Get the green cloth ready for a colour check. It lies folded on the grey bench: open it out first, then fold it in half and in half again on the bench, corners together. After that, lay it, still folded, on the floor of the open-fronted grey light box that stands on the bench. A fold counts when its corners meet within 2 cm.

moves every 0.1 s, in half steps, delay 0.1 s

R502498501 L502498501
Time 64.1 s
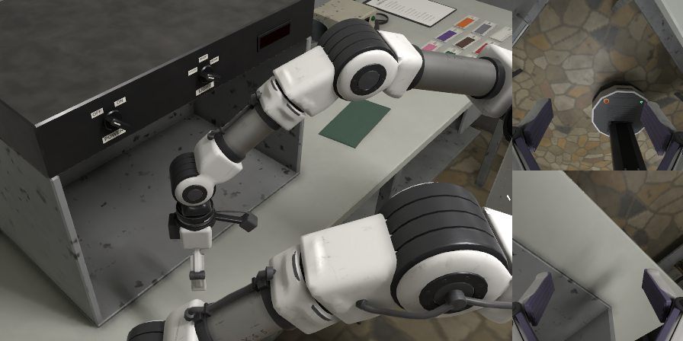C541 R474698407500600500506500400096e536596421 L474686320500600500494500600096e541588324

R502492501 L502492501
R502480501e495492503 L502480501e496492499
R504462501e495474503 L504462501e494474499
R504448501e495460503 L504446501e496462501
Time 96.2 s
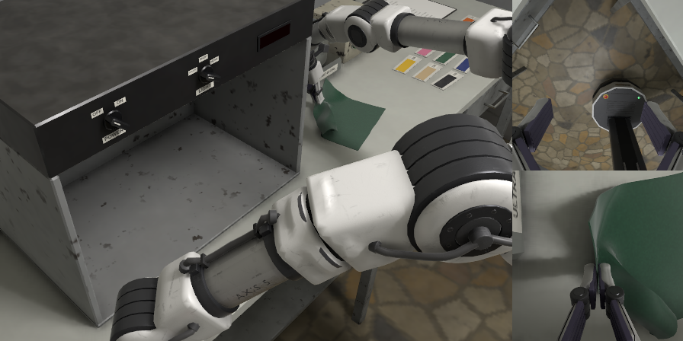C541 R545724590535593513577479439002e563634525 L474668321500600500494500600096e541571324

hold
hold
hold
R508486492497508507500
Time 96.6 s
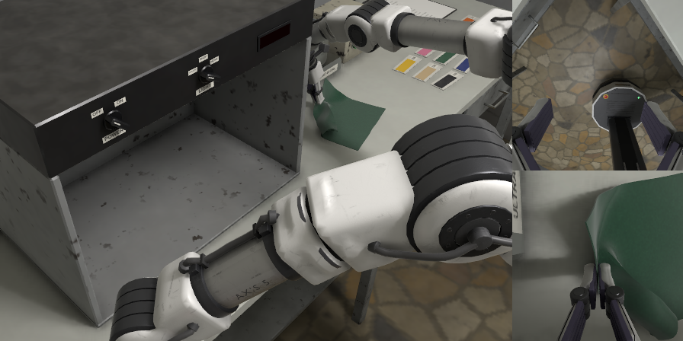C541 R545725590535593513577480439002e563633525 L474668321500600500494500600096e541571324

R512476491493516512500
R514470489486520518500
R513470487480518521500
R513474485477514524500
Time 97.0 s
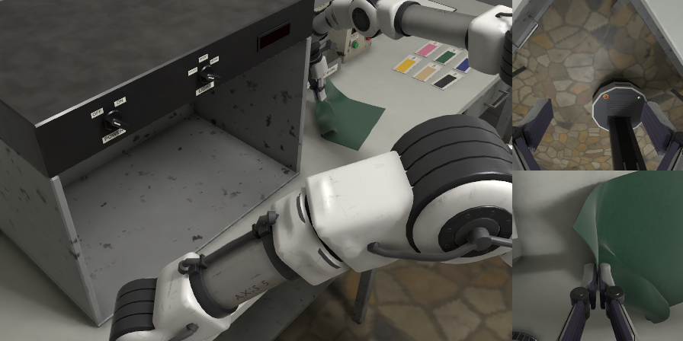C541 R546722589529596506573482434002e566627529 L474668321500600500494500600096e541571324

R510476483475510526500
R507482484480508527500
R503488485482508529500
R499490488486508528500
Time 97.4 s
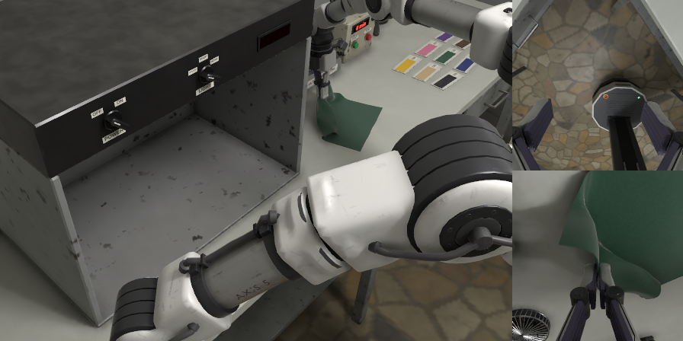C541 R547718586509599487570485430002e573620535 L474668321500600500494500600096e541571324

R500492490487506524500
R502494491493502514500
hold
hold
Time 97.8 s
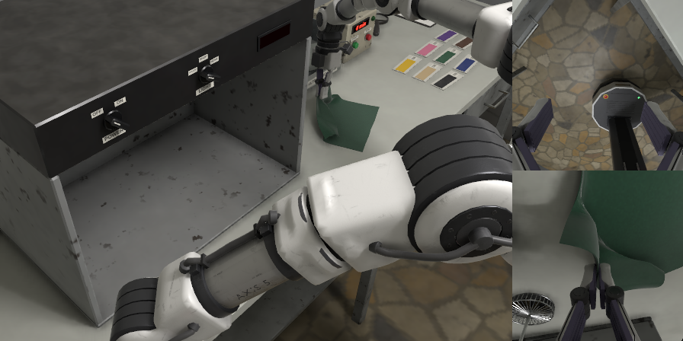C541 R547717585495598480570489429002e578618537 L474668321500600500494500600096e541571324

hold
R503494497
hold
hold
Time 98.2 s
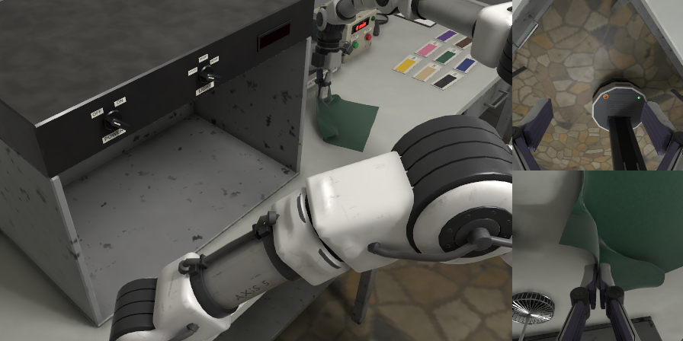C541 R546717585495598480570489429002e578618537 L474668321500600500494500600096e541571324

hold
R500504500507494494500
R499512504514486489500
R498518509519480485500
R496520511521478483500
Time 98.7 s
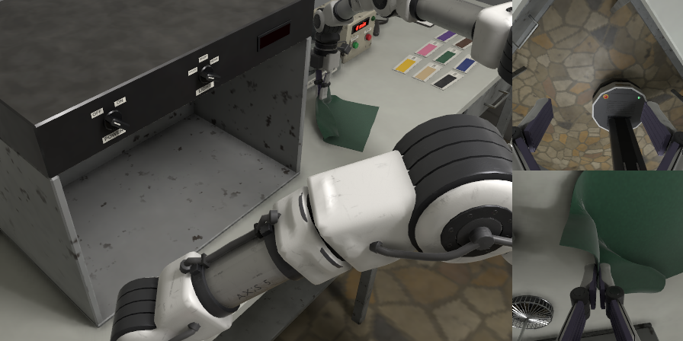C541 R546718586500599484573489432002e576620536 L474668321500600500494500600096e541571324

R495522513523476482500
R495524513523476484500
R496520511522480487500
R498516509518484488500
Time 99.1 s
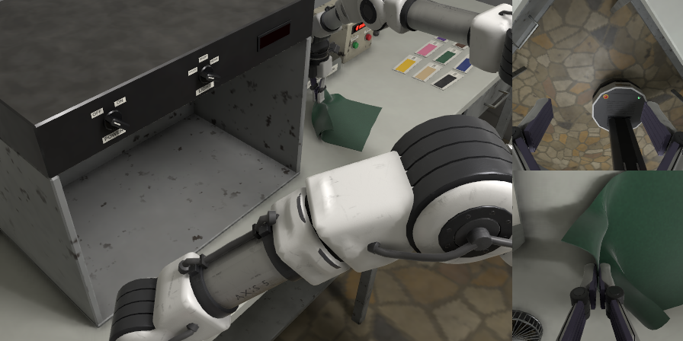C541 R545724589513599500582489443002e570625532 L474668321500600500494500600096e541571324

R499508504511490493500
hold
hold
hold
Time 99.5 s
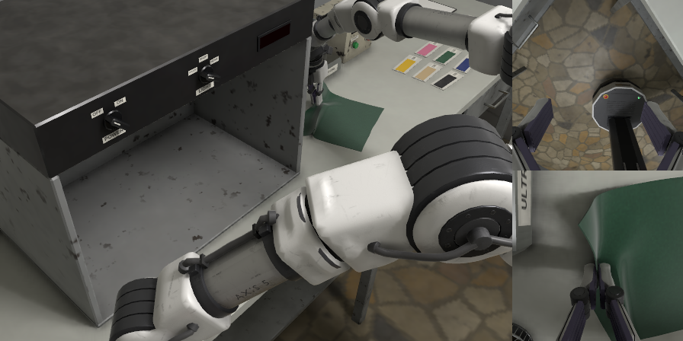C541 R544727591518598509585489449002e567628529 L474668321500600500494500600096e541571324

hold
hold
R505494495
hold
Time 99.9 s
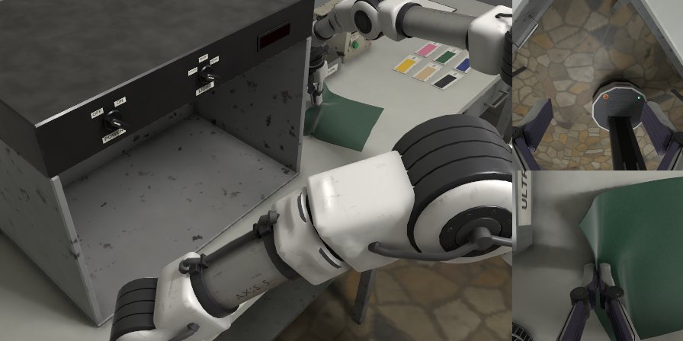C541 R544727591518598509585489449002e567628529 L474668321500600500494500600096e541571324

hold
hold
R503496495500500500510
hold
hold
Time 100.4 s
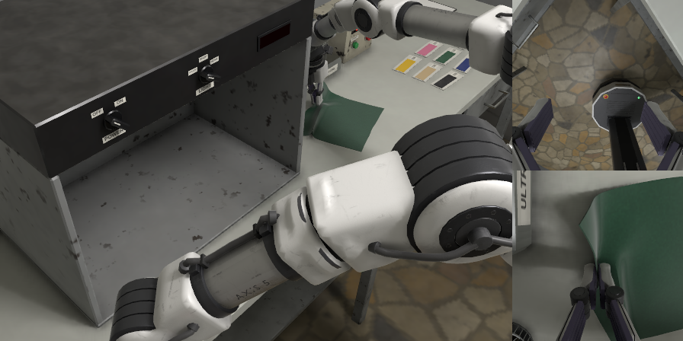C541 R544726591518598509585489449003e567627530 L474668321500600500494500600096e541571324

hold
R503496497500500500512
R501496498
R501484498502500501500
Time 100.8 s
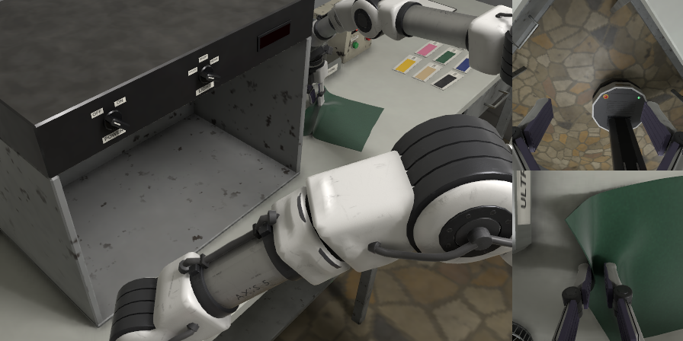C541 R544726591518598509585489449022e567628529 L474668321500600500494500600096e541571324

R501466496507500504500
R502452483503500505500
R506448462494502501500
R508452453487504497500
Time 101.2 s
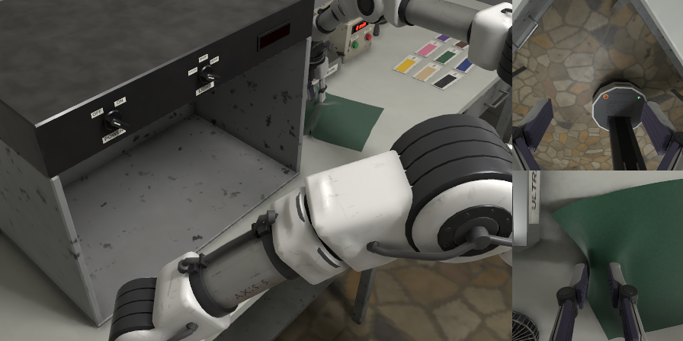C541 R544722590516598511585492449024e569618532 L473668321500600500494500600096e541571324

R508460457487504497500
R508474472491502496500
R507486484
hold
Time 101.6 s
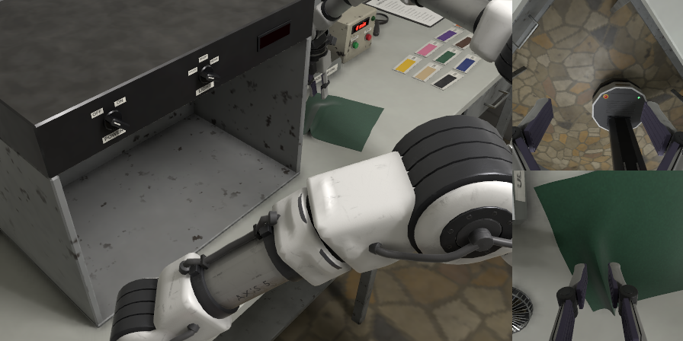C541 R544714583517598504584488448024e574608536 L474668320500600500494500600096e541571324

hold
hold
R507496494500508500503
R510498491501518498506
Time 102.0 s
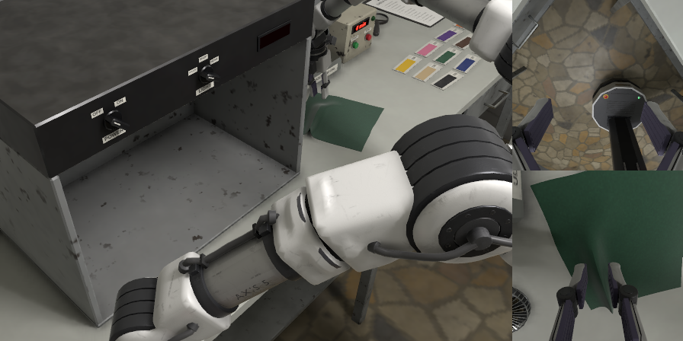C541 R544714582518598503584486447024e574608536 L474668321500600500494500600096e541571324

R514500491503528495500
R514500489503534495504
R514500489503538495500
R515500486503538493505
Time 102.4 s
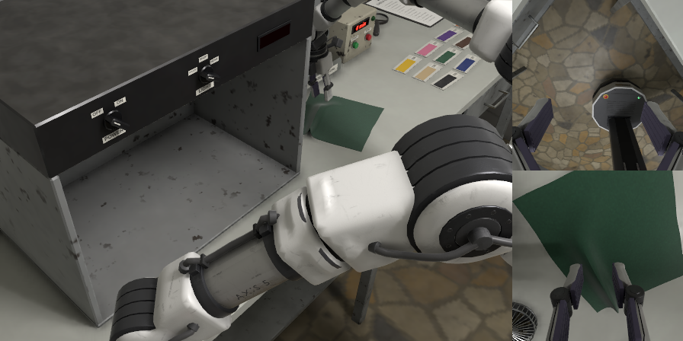C541 R546715581521598501571485431034e574609536 L474668321500600500494500600096e541571324

R515502486503538493500
R515502486504538493504
R515500486504538493500
R515500486504538493505
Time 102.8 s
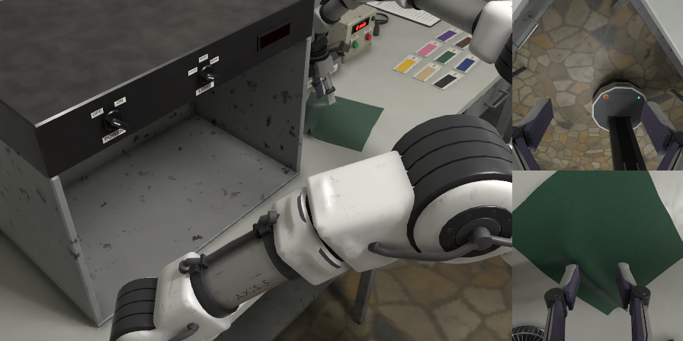C541 R549716579526597497549484414043e573610535 L474668321500600500494500600096e541571324

R515502486504538493500
R517502486506538490504
R515504484506538490500
R515504484506536492503
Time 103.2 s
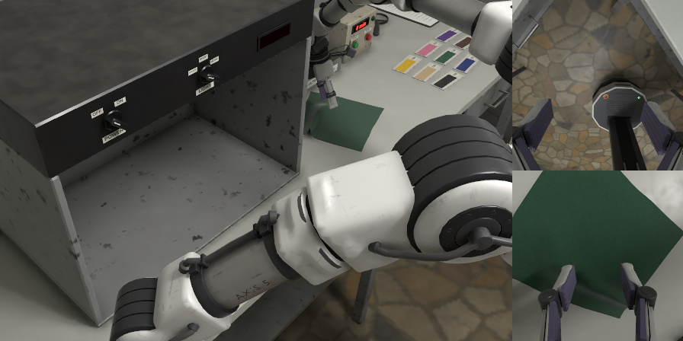C541 R551717576530595493522486404052e572612534 L474668321500600500494500600096e541571324

R515504484506536492500
R517504486506536490500
R517506486508536490500
R517506484508538490500
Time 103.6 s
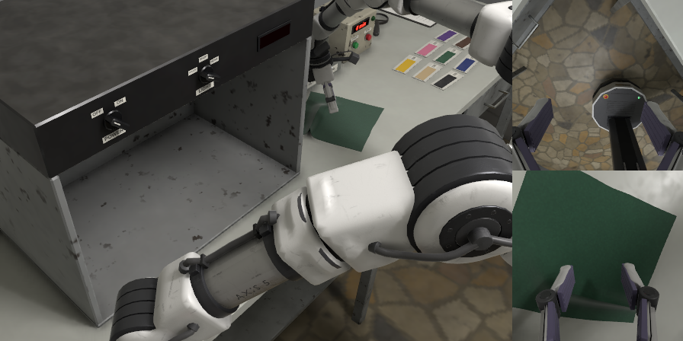C541 R553719574533594489499489401055e570613534 L474668321500600500494500600096e541571324

R519508483508536490500
R521510483507536488500
R521512483508534490500
R517518486506528490500
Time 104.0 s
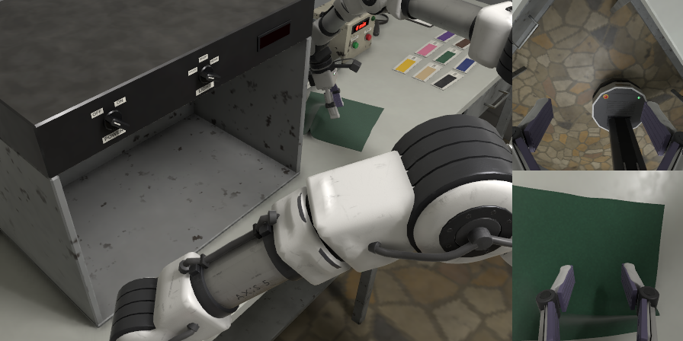C541 R557721571537592485472496404055e569616533 L474668321500600500494500600096e541571324

R512530491503516495500
R507536494501506498500
R503526497
hold
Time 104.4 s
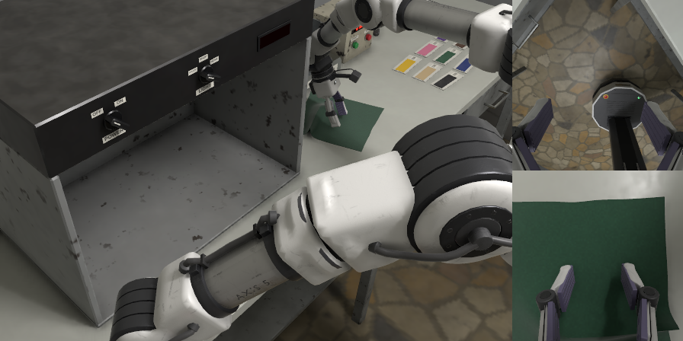C541 R559728570539590483459500409055e567623530 L474668321500600500494500600096e541571324

hold
hold
hold
R503498497
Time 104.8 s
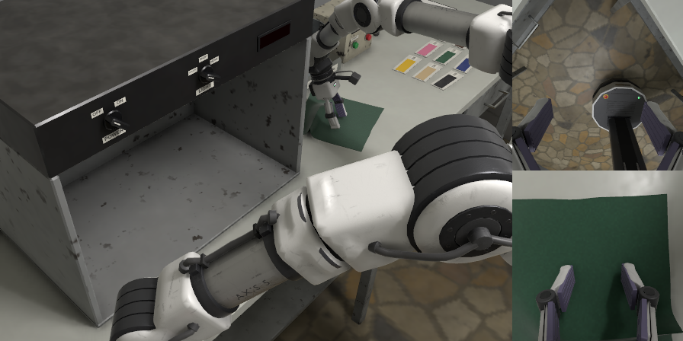C541 R559729570539591483460500409055e566625530 L474668321500600500494500600096e541571324

R503502497500500502500
R503506497
R503506497
R501506498
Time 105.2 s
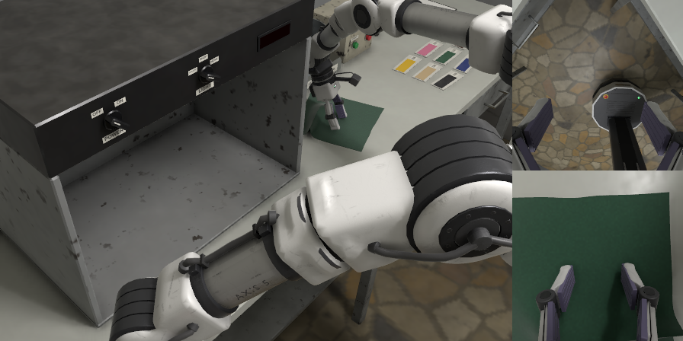C541 R559730570538591483459500409055e566626529 L474668321500600500494500600096e541571324

R501506496
R501506496
R503496497
hold
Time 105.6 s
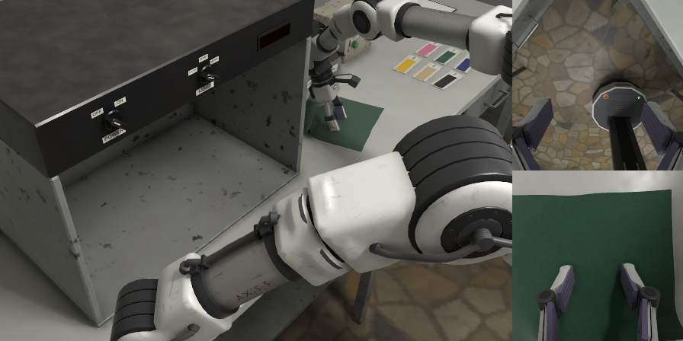C541 R559731570538591483460500409055e566628529 L474668320500600500494500600096e541571324

hold
hold
hold
hold
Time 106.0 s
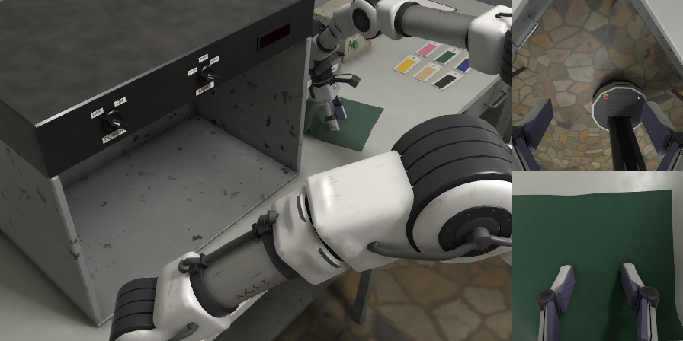C541 R559731570538591483460500409055e566627529 L474668321500600500494500600096e541571324

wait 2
R503498497500498500500
R507500494500496500500
R510498489502494500500
R517498484502492500500
